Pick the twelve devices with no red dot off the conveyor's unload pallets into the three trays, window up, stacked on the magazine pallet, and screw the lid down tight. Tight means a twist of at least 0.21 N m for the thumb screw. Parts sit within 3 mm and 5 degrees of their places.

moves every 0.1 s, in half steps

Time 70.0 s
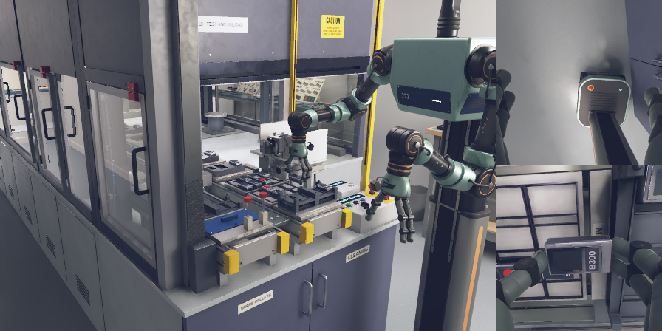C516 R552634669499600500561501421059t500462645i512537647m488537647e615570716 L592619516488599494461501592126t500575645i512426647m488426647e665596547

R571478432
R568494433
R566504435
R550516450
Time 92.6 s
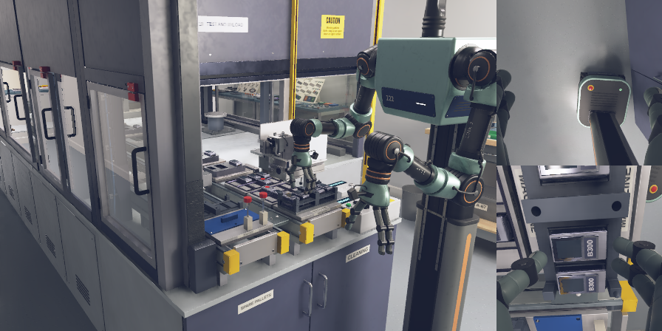C516 R549635640500600500559499419060t500461645i512538647m488538646e612583688 L574619500488599495461500592126t500575645i512426647m488426647e646596532

R462482506500532500500t500512500i500488500m500488500
R456492506500536500500t500502500i500498500m500498500
R453498508500536500500t500507498i500494499m500494499
R453498508500538500500t500501500i500499500m500499500
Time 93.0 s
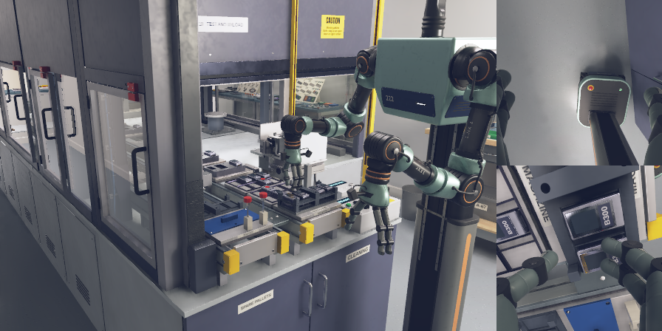C516 R540633642501600500537500407041t500471645i512529646m488529646e604583688 L574619500488599495461500592126t500575645i512426647m488426647e646596532

R453498508500538502500t500507499i500494499m500495499
R453498508500538502500t500501501i500498501m500498501
R451500507500538500500t500504500i500496500m500496500
R451500507502536500500t500499501i500500501m500499501
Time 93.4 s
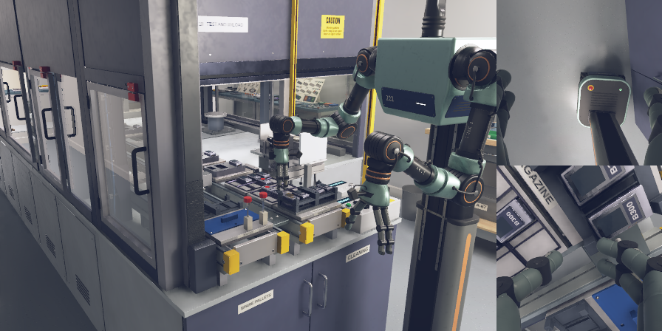C516 R529633643501600499510499400033t500475645i512525647m488525646e596583685 L574619500488599494461500592126t500575645i512426647m488426647e646596532

R451502507502536502500
R453502508500538502500i500501500m500501500
R455504508500538500500
R453504508500538500500
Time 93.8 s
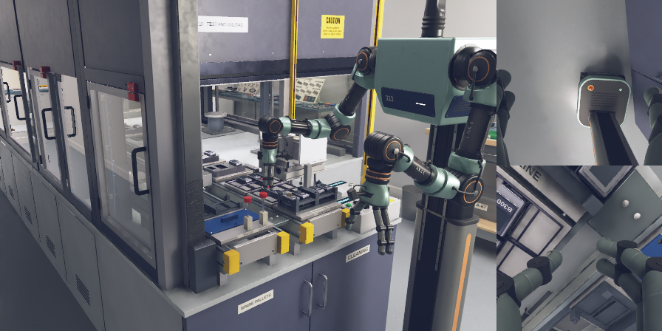C516 R519634645500600500482500402034t500474646i512525647m488525647e589584680 L574619500488599494461500592126t500575645i512426647m488426647e646596532

R453504508500538502500
R451506507502538502500
R451508507502538500500
R454508506500536500500
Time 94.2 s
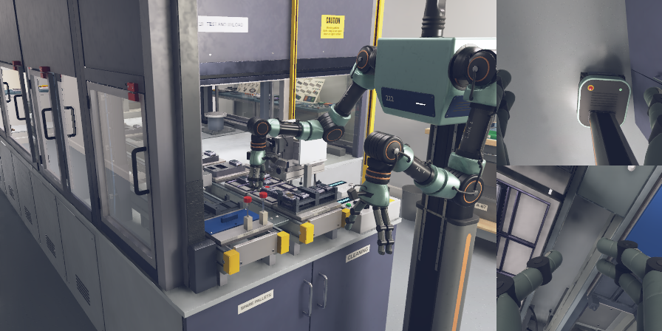C516 R508636647501600500456500410034t500474646i512525647m488525647e582584675 L574619500488599494461500592126t500575645i512426647m488426647e646596532

R456508506500536502500
R456508506500538502500
R455510508502538500500
R455510508502536500500
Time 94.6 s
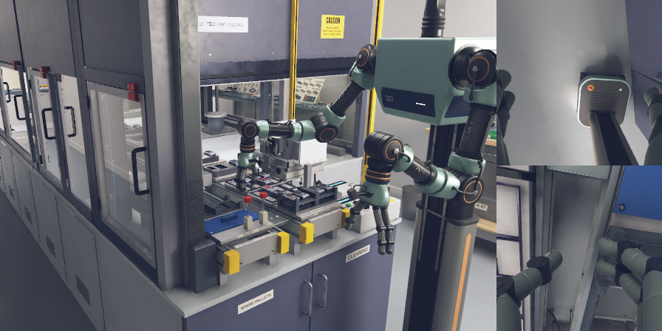C516 R497639648501600500433500426034t500474646i512525647m488525647e574582669 L574619500488599494461500592126t500575645i512426647m488426647e647596532

R457510507500530502500
R464508506500524502500
R479504503
R494500501
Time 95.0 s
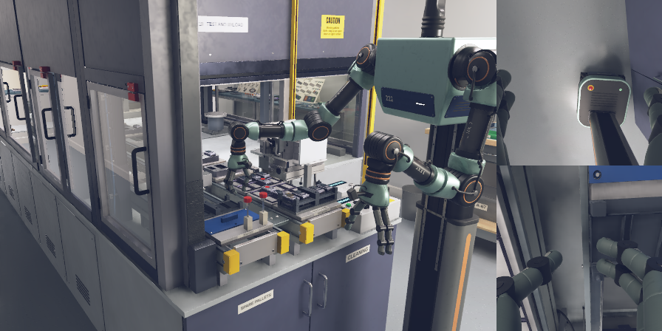C516 R489641650501600500421500439034t500474646i512525647m488525647e568580664 L574619500488599495461500592126t500575645i512426647m488426647e647597532

hold
hold
hold
B501500500
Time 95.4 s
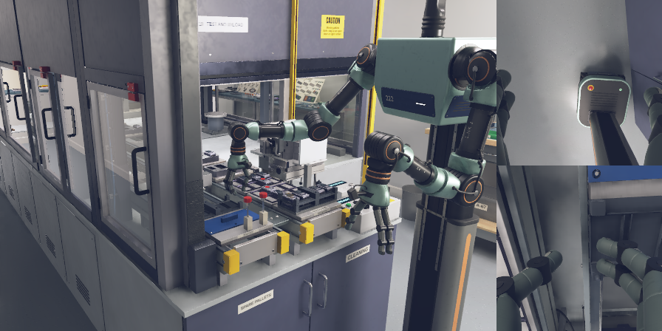C516 R490641650500600500421500439034t500474646i512525647m488525647e568580664 L574619500488599495461500592126t500575645i512426647m488426647e647597532

B508502500
B522506500
B536510500
B546512500
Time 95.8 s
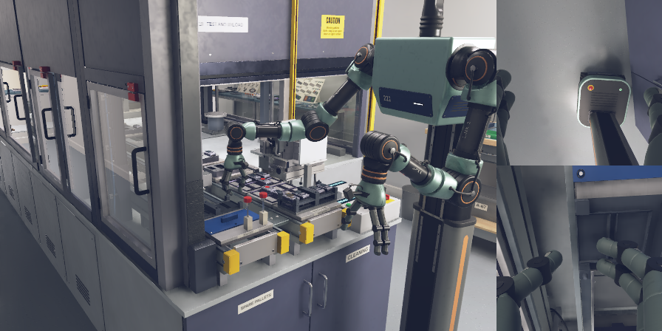C516 R484640646499600499421499439034t500474646i512525647m488525647e561580659 L569618497488599494461501592126t500575645i512426647m488426647e640596527

B550513501
B550513501
B542511500
B529507500
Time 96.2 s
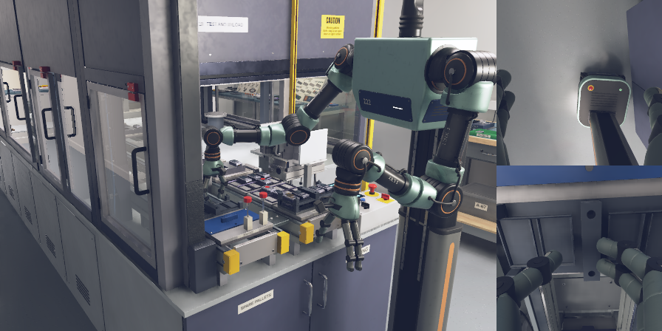C516 R465642631501600500421501438034t500474646i512525647m488525647e544580647 L549620482489599495461500592126t500575645i512426647m488426647e623596514

B513504500
hold
R511494507500502502500
hold
